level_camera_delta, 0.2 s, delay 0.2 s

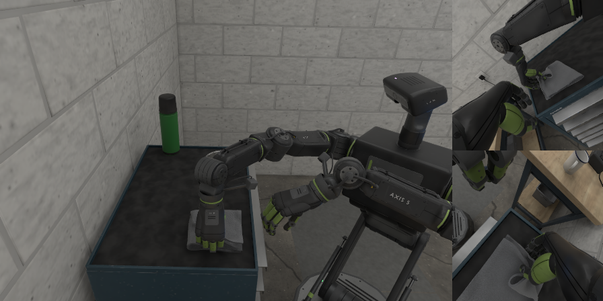R -12 630 622, 1 86 51, 0 51 -86, 20, tips 16 33 123, 21 67 125, 4 67 125, -12 64 122, -27 66 110. L 145 540 572, -17 99 0, 99 17 0, 28, tips 15 -25 124, 21 -68 126, 4 -68 125, -12 -69 122, -28 -71 109. Camera 673, 1 49 87, 100 -2 0

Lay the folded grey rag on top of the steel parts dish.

R504479486477501500504t500497501i500500500m500501500r500498500l500498499 L500500500500500500499t500500500i500500500m500500500r500500500l500500500
